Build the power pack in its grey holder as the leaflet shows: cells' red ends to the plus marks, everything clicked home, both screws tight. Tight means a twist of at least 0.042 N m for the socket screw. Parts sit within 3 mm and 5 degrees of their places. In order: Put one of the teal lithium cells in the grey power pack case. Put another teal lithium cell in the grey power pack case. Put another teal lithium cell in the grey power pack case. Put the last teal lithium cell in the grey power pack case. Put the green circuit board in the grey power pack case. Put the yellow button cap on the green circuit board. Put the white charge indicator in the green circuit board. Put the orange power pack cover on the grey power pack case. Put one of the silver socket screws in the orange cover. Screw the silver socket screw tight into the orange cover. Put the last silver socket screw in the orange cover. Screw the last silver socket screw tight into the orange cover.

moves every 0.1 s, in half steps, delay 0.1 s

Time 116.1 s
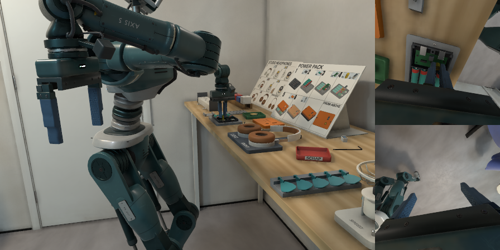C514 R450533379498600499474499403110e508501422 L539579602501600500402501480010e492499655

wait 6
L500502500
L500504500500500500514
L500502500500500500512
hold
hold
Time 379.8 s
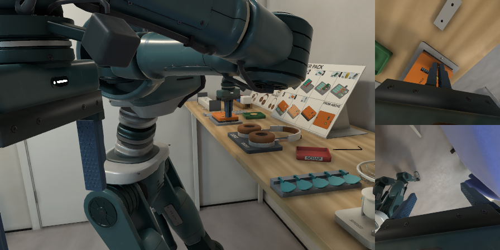C514 R471533307498600499474499403110e529501350 L545577595500600501417501445006e490473580

L503500499500584500500
L503500499500584500500
L500500500500582500500
L501500498500582500500
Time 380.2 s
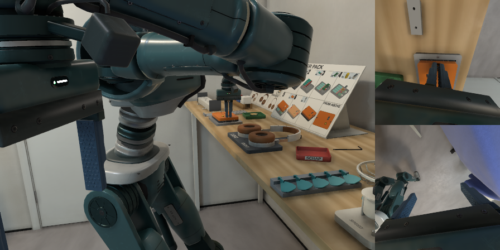C514 R471533307498600499474499403110e529501350 L545577595500600501400500509006e488475580

L501500498500582500500
L501500498500582500500
L500500500500574500500
L500500500500544500500
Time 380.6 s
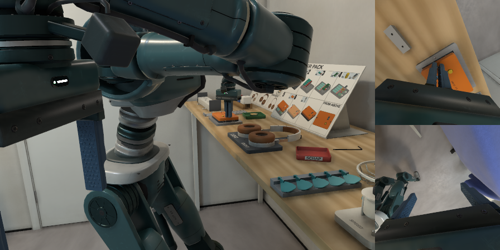C514 R471533307498600499474499403110e529501350 L545577594501600501422500563006e487477581

hold
L500500500500502500500
hold
hold
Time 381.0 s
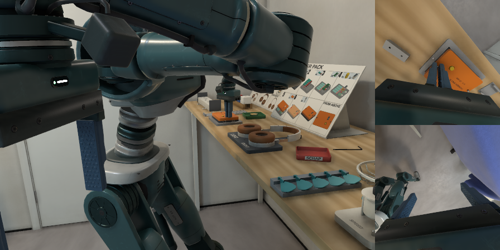C514 R471533307498600499474499403110e529501350 L545577594501600500436500577006e486477581

L500500500500500500514
L500500500500500500507
hold
hold
